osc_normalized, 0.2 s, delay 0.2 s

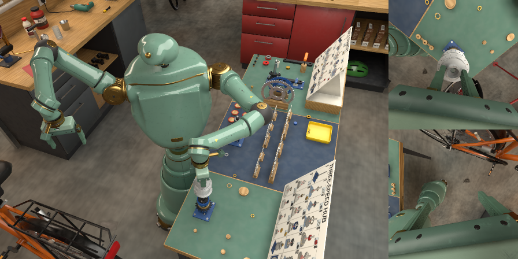R 306 -420 1269, 0 0 -100, 0 -100 0, 110. L 463 85 1102, -1 1 -100, 100 0 -1, 35. Base. Camera 1147 38 2143, -68 4 -73, 13 99 -8

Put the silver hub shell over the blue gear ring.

[0.000, 0.000, 0.000, 0.000, 0.000, 0.000, -1.00, 0.000, 0.000, 0.000, 0.000, 0.000, 0.000, 0.50, 0.000, 0.000, 0.000]
